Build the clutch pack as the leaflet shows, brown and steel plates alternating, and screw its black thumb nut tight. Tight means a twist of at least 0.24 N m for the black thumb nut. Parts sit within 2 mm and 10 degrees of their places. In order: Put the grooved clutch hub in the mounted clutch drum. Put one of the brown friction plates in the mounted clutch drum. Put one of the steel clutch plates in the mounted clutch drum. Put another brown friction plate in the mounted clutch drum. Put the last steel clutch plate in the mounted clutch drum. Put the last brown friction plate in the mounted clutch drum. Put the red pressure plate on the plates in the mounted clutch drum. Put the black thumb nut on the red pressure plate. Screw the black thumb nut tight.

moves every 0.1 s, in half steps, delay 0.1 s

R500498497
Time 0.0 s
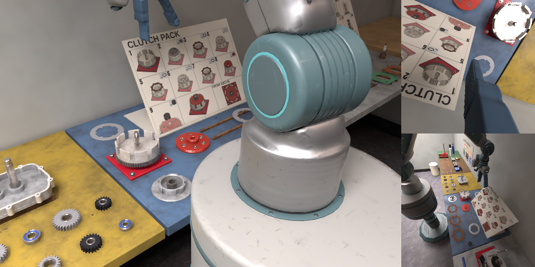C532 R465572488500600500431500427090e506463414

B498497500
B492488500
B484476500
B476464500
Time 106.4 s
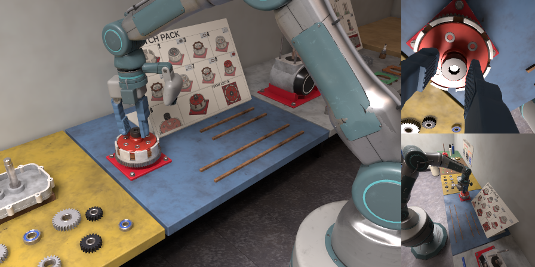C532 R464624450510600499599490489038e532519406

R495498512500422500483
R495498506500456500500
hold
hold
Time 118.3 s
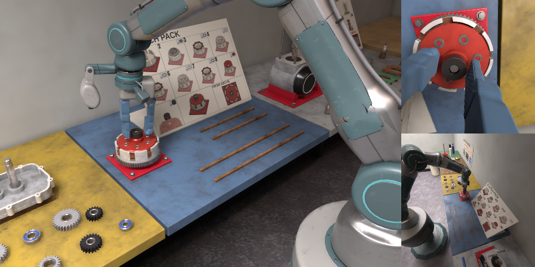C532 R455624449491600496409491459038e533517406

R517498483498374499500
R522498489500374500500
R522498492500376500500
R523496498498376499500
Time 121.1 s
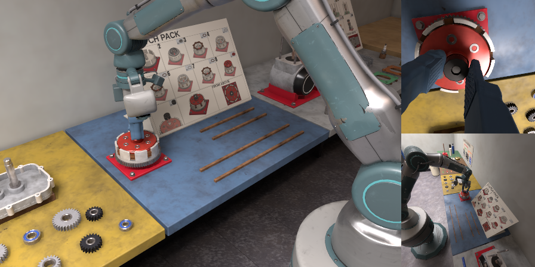C532 R461624447503599490519490402030e532519407

R483498504500624503500
R484498507500624503500
R487498510502624501500
R490498512500624500500
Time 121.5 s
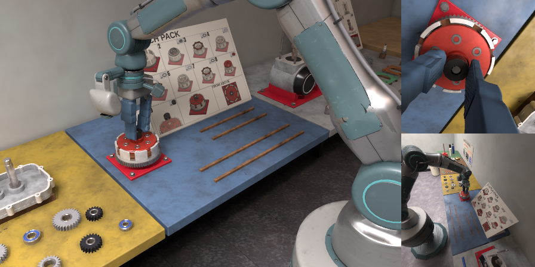C532 R457624448495600492437490423030e533518407

R493498515502624501500
R496498517502624501500
R500498518502624501500
R506498518502624501500
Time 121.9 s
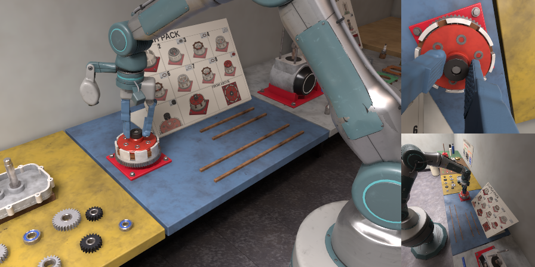C532 R456624451491600499400491497030e534517406

R509498518502624501500
R513498516500624500500
R515498513500624500500
R518498510500624500500
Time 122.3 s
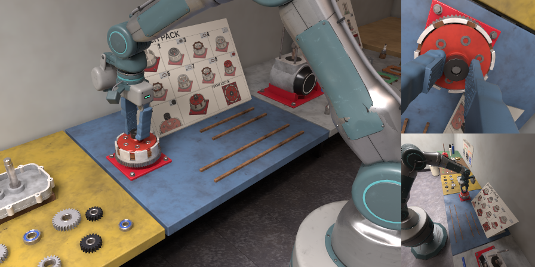C532 R457624454493600506433491574030e534517405

R519498508501622498500
R517498504501604498500
R514496502501578498500
R510496501502544501500
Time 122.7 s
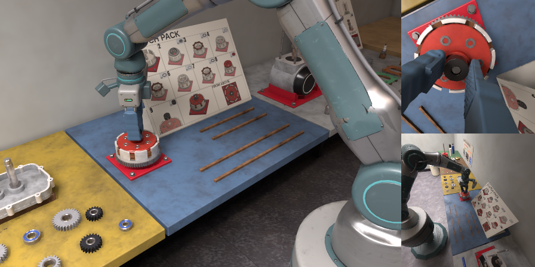C532 R460625455500600509504491599030e533517405

hold
hold
hold
R505496504501498498515
R503496505501494498508
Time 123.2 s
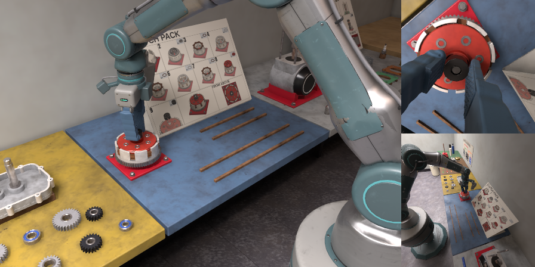C532 R460624455501600510518490598030e533517405

R499496507501472498500
R492498501500444500500
R486498498500412500500
R483498496500390500500
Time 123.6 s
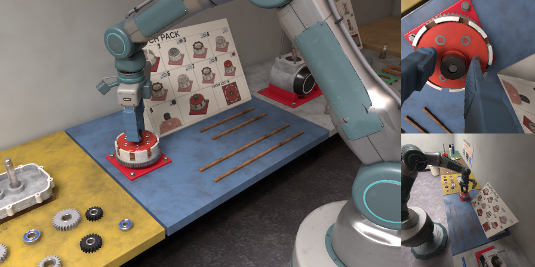C532 R460624456500599510499490599038e533518405

R484498492499378502500
R485498487499376502500
R490496484499376502500
R493496481500376500500
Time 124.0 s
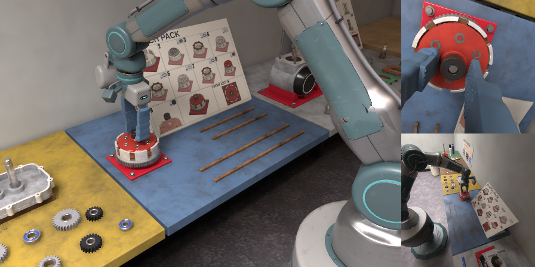C532 R456625455493600506428490568038e533517406

R498496477500376500500
R501496477499374502500
R507496480499374502500
R510498482499376502500
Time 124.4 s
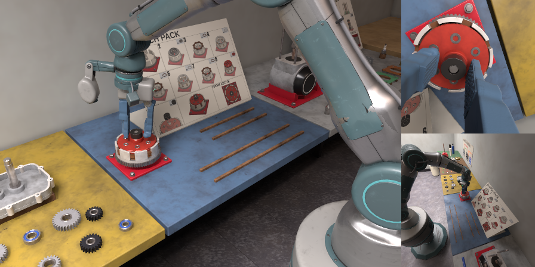C532 R455624451491600499401490489038e533517406

R514498483500376500500
R517498486500376500500
R520498488498374499500
R522500492498376499500
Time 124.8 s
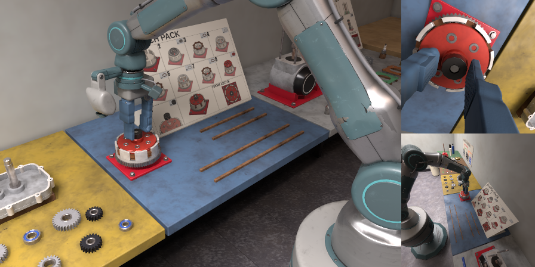C532 R457624447494600492444490418038e533518407

R524500496500376500500
R523498501500376500500
R522496505500374500500
R519496511501374498500
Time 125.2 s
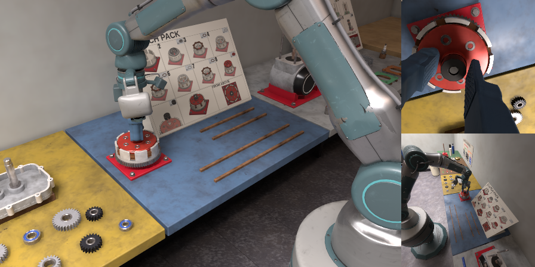C532 R461625447503600490527490404038e532518407

R516496516501376498500
R512496517500376500500
R507496519500376500500
R505498519500380500500
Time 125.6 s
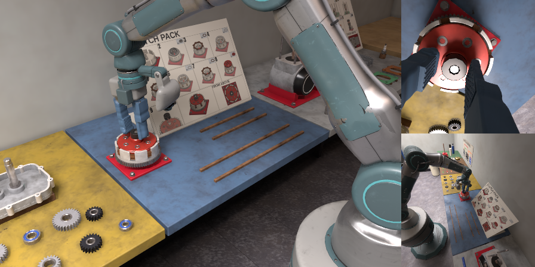C532 R464624449509600496591490459038e531519407

R500498516503398500500
R495500512502422501462
R496498505500456500500
hold
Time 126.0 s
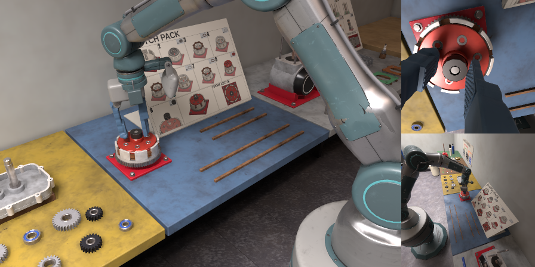C532 R464624453509600503595490529038e531519406

hold
R501496498502500501500
hold
hold
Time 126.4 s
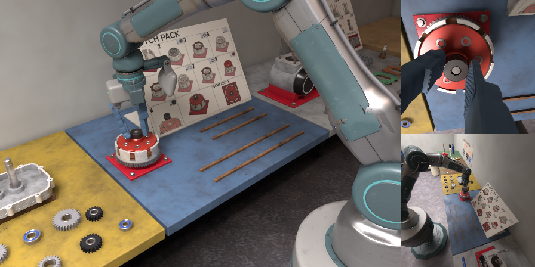C532 R463624453510599504593490536030e531519406

R502496494500526500500
R502496491500556500500
R502498486500590500500
R500498484500610500500
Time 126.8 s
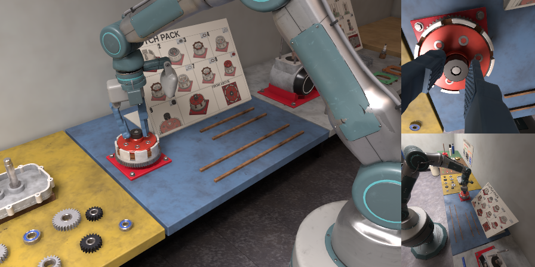C532 R463624452510599503598490520030e531519406

R496498483500622500500
R492498485499624502500
R489498488499626502500
R486498488499626502500
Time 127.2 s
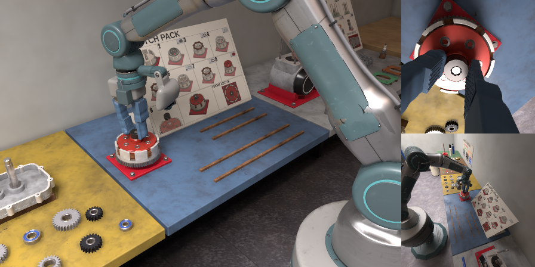C532 R463625449509599495582490444030e531520407

R484496492500624500500
R483496496500624500500
R482496500502624501500
R482496503500624503500
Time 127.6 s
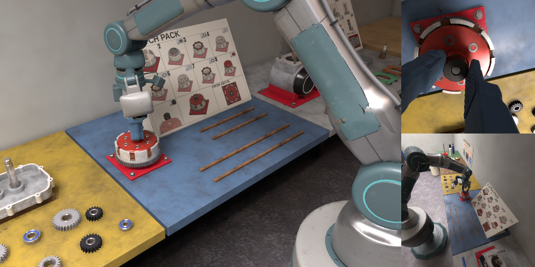C532 R460625447503599490511490401030e531519408

R484498507500624503500
R484498510502622501500
R488498511502606501500
R491498511502586501500
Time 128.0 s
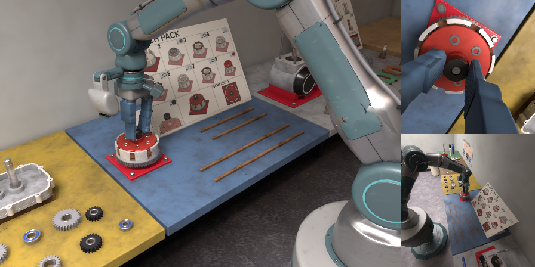C532 R457625448494600492433490427030e533518407

R495498509502564501500
R498498509502550501500
R499498507502542501500
R499498507502540501500
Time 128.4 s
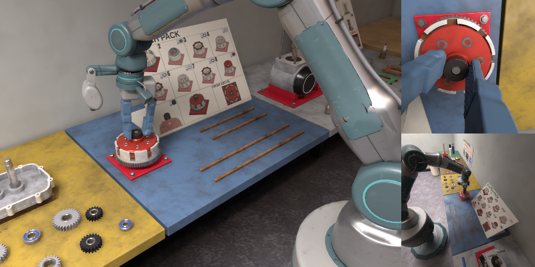C532 R456625450492600496406491467030e533518407

R499498507502540501500
R501498508502540501500
R501498508502540501500
R502496507502540501500
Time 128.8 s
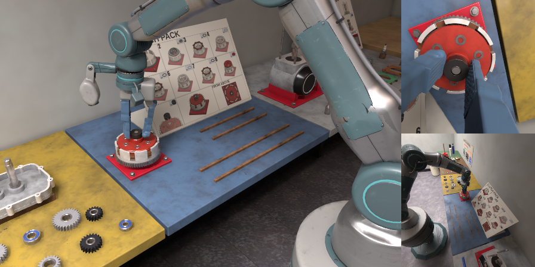C532 R456625451491600499401491494030e534517406

R502496507500542503500
R502496507500542503500
R502496507500540500500
R505496507500538500500
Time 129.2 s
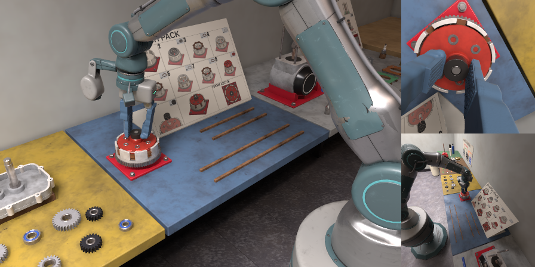C532 R456625452490600501403490522030e534517406

R503496505500530500500
R503496505502522501500
R503496503502516501500
R503496503500514500500
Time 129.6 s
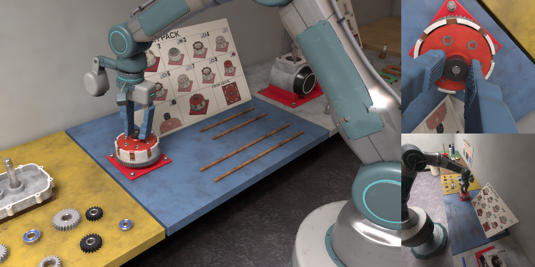C532 R456625453491600504410490541030e534517406

R503496503500514500500
R503498500500498500500
hold
hold
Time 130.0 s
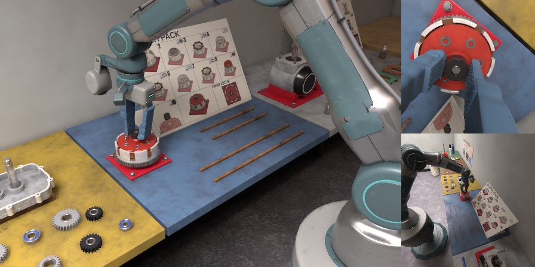C532 R456625453491600504412490547030e534517405

hold
hold
R504498498502504501500
R506498499502510501500
R507498498502514501500
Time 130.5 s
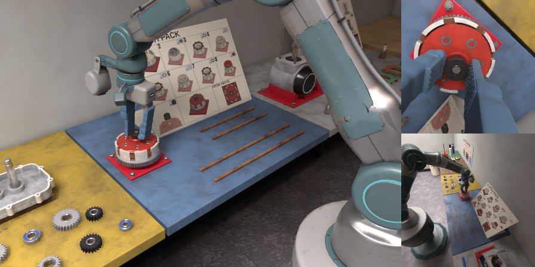C532 R456625453491599505412490546030e534517405

R507498498500514503500
R507500498499514502500
R508500499500516500500
R508500499500516500500
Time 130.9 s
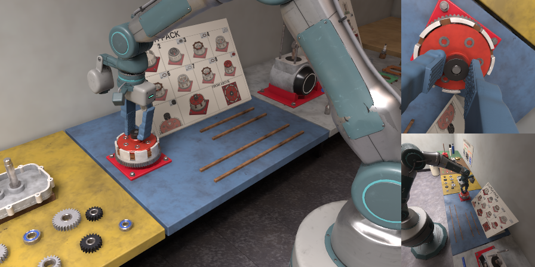C532 R456625453490599506416489554030e534516405

R507500498500516500500
R507498498500516500500
R507498498498514499500
R507498498498514499500
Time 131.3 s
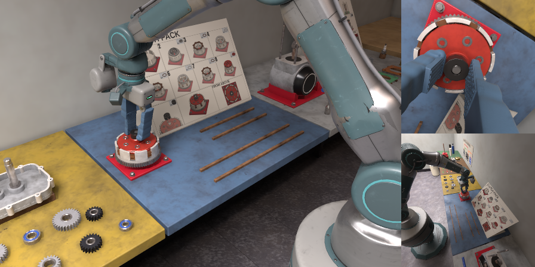C532 R456625454491599507422489561030e534516405

R507498498500516500500
R508498499500516500500
R507498498500516500500
R507498498498516499500
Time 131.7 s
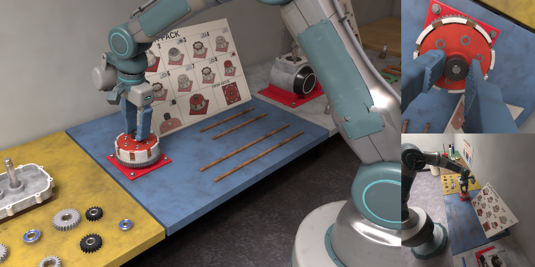C532 R457625454491599508427489568030e534516405

R507498498498516499500
R507498498500516500500
R507498498500516500500
R507498498500516500500
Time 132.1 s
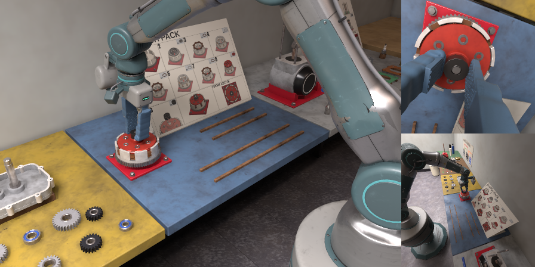C532 R457625454492599508434488574030e534516405

R507500498498514499500
R505500497498514499500
R505500497498516499500
hold
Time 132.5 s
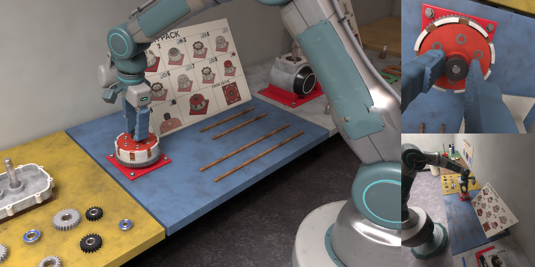C532 R457625454493599509441489580031e534516405

hold
hold
R503498500500500500500
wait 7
R503498500500500500515
R503498500500500500511
hold
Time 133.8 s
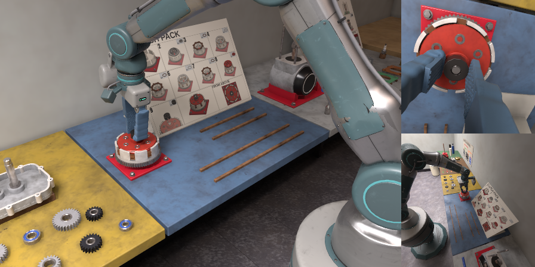C532 R457625454494599509443489581031e534517405

hold
hold
R500498503
R501494506500502500500
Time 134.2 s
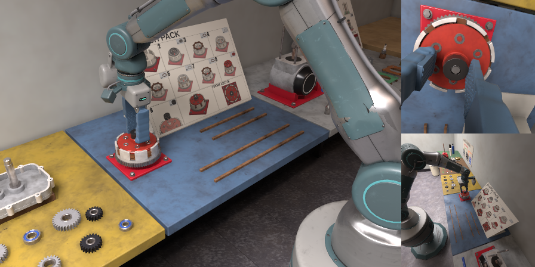C532 R457625455494599509443489581042e534517405

R501472506
R504442501
R510410491
R518394481
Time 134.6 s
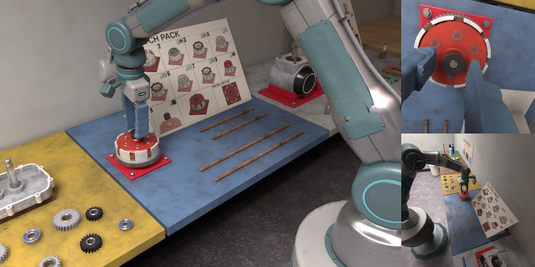C532 R457620455494599509444489582042e535516404

R526396472
R528414469
R525436474
R517456480
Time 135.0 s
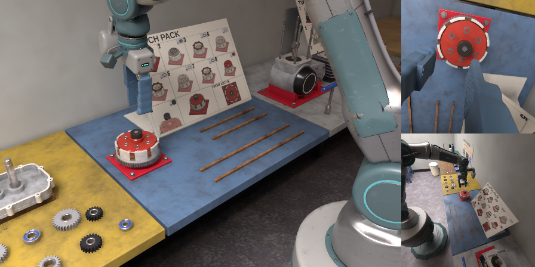C532 R462599450493599509444489582042e545507397

R509476489
hold
hold
hold
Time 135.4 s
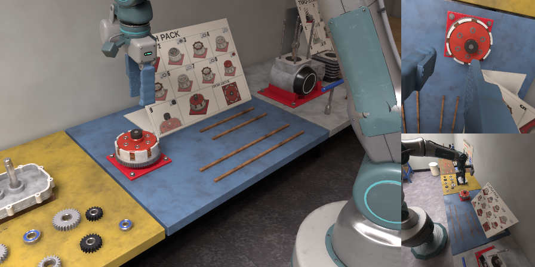C532 R463595448494599509444489582042e547507396

hold
hold
hold
hold
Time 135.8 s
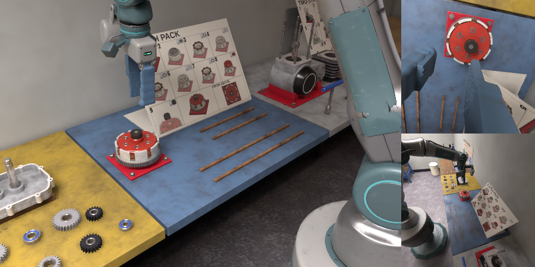C532 R463595448494599509444489582042e547507396

hold
hold
hold
hold
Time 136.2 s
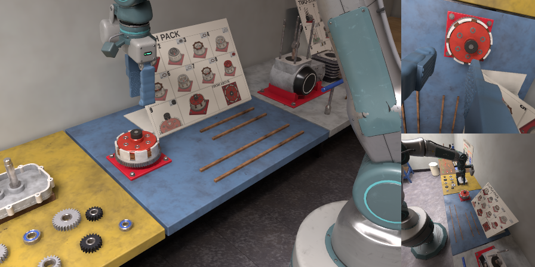C532 R463595448494599509444489582042e547507396

done
